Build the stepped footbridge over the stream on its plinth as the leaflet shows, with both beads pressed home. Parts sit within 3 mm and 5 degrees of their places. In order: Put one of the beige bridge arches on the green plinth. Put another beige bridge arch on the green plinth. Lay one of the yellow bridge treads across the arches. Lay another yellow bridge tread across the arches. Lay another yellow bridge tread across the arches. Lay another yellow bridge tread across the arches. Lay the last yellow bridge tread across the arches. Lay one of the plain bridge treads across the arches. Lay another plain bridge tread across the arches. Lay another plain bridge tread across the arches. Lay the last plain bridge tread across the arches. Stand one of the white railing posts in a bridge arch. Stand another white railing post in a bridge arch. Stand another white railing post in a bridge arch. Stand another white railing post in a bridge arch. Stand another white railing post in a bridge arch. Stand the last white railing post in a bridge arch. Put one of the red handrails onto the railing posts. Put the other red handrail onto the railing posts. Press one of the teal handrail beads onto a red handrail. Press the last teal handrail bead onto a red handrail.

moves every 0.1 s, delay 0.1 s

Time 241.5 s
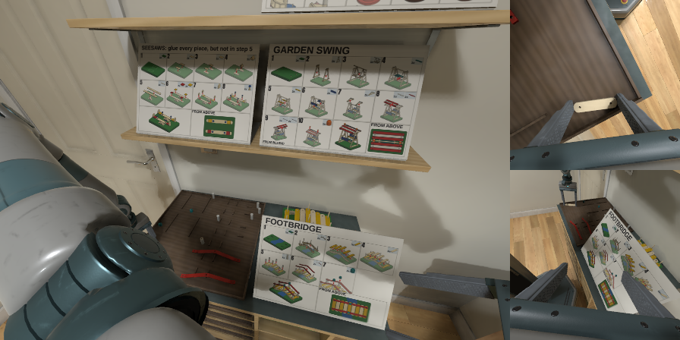C535 R567598283447571547567500574113e645596194 L383680358499600500443500418089e372532333 E542536

L500499499
L500499499500500500495
hold
hold
hold
L504490499
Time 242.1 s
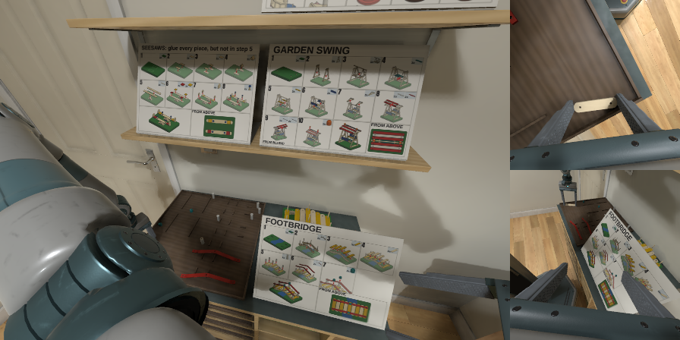C535 R567598283447571547567500574113e645596194 L383680358500600500443500418089e372532333 E542536

L509481500
L518469502
L529464503500499499500e496479485
L543468506500497499500
L555478509499495498500
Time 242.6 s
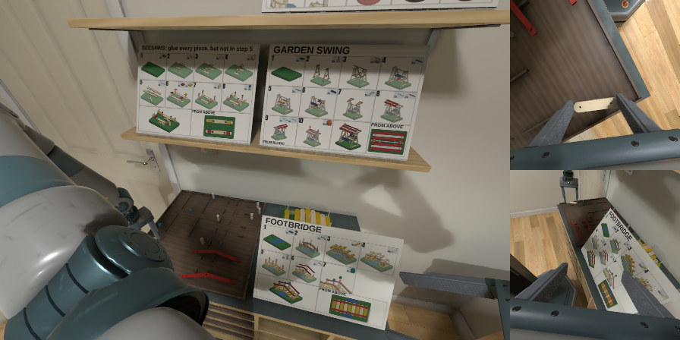C535 R567598283447571547567500574113e645596194 L389671359500600500443500418089e372526330 E542536

L564487512499493498500
L568492513499492498500
L569493513499492498500
L570493513499492497500
L570493514499492497500
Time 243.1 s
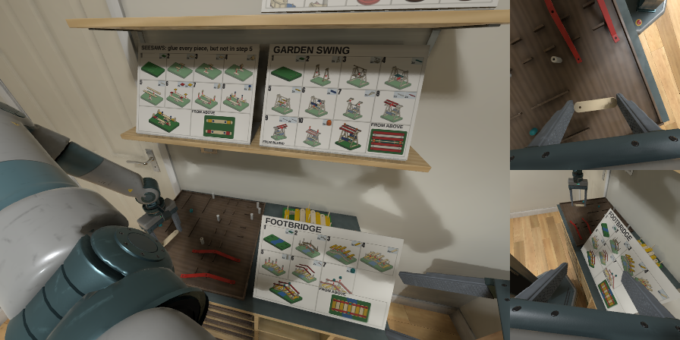C535 R566598283447571547567500574113e645596194 L415666363502600499451500413089e372530332 E542536

L569495515499492497500
L568496515499492497500
L568497515499492498500
L568496516499493498500
L569496518500494498500
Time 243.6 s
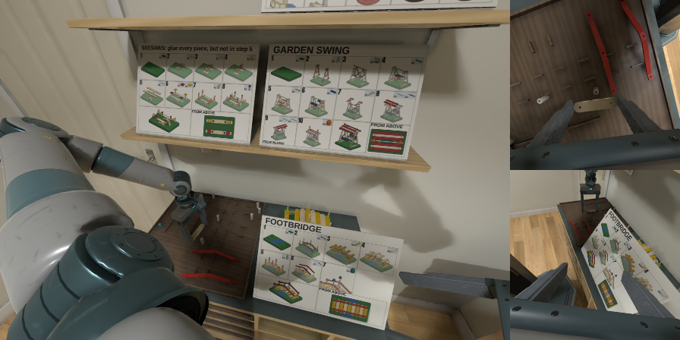C535 R566598283447571547567500574113e645596194 L445665370506600497463499407089e379548344 E542536

L568495519500494498500
L568495519500494498500
L568495519500494498500
L568495520500494497500
L568495520500494498500e545539528
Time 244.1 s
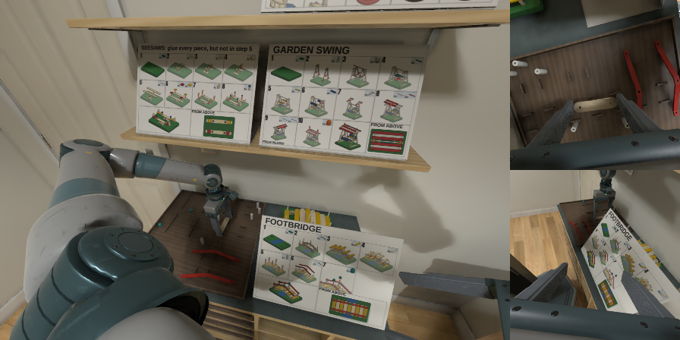C535 R566598283447571547567500574113e645596194 L473663378509600496470499404089e391566355 E542536

L568495520500494498500
L568494520501495498500
L568494520501496498500
L567493520501497499500
L567492521
